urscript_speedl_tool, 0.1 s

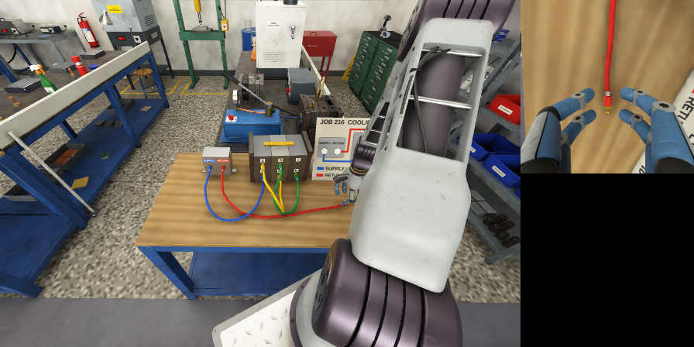R 356 654 519, 0 100 0, -27 0 96, 35, tips 19 -25 147, 18 26 147, -18 25 146, -18 -25 147. Base. Head -25 45. Camera 1547, 0 71 71, 100 0 0

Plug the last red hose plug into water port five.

speedl(in_tool([0.000, 0.000, 0.000, 0.00, 0.00, 0.00]), a=5)
rq_move(183)
set_thumb([0.000, 0.000, 0.000])
set_index([0.000, 0.000, 0.000])
set_middle([0.000, 0.000, 0.000])
set_ring([0.000, 0.000, 0.000])
set_base([0.000, 0.000, 0.00])
set_head([0.00, 0.00])
